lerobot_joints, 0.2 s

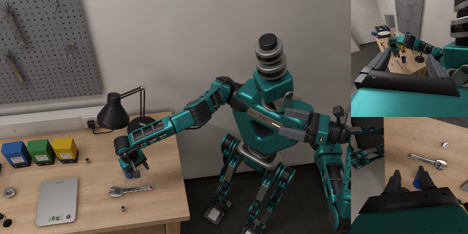R joints 117 -11 133 65 46 85 -106, 518 -321 202, -20 10 -97, 91 -34 -22, 48. L joints 80 34 0 129 -71 81 15, 255 103 571, 23 -97 -12, -96 -21 -19, 94. Torso joints 271. Camera 971 207 1346, -51 -39 -76, -60 80 0
{"right_j1.pos": 116.8, "right_j2.pos": -11.1, "right_j3.pos": 132.6, "right_j4.pos": 65.3, "right_j5.pos": 46.2, "right_j6.pos": 84.9, "right_j7.pos": -106.1, "right_grip.pos": 51, "left_j1.pos": 79.5, "left_j2.pos": 34.4, "left_j3.pos": 0.3, "left_j4.pos": 128.6, "left_j5.pos": -71.3, "left_j6.pos": 81.5, "left_j7.pos": 15.4, "left_grip.pos": 100, "t1.pos": 271.3}

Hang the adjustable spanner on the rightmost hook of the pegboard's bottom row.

{"right_j1.pos": 112.4, "right_j2.pos": -10.0, "right_j3.pos": 131.8, "right_j4.pos": 63.1, "right_j5.pos": 48.8, "right_j6.pos": 83.6, "right_j7.pos": -125.6, "right_grip.pos": 51, "left_j1.pos": 79.4, "left_j2.pos": 34.4, "left_j3.pos": 0.4, "left_j4.pos": 128.7, "left_j5.pos": -71.3, "left_j6.pos": 81.5, "left_j7.pos": 15.3, "left_grip.pos": 100, "t1.pos": 271.8}
